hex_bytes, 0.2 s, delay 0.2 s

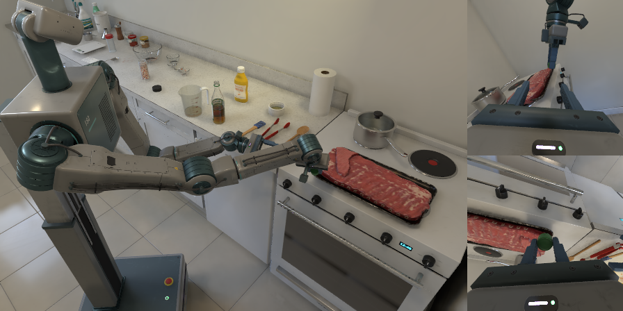R 284 811 892, 29 86 43, -91 12 39, 30. L 145 818 997, 88 -3 -48, -40 51 -77, 64. Camera 1854, -2 64 77, 100 3 0

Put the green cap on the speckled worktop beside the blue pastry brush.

8127FD8257FE7F185FFE78058209607387C08316BD
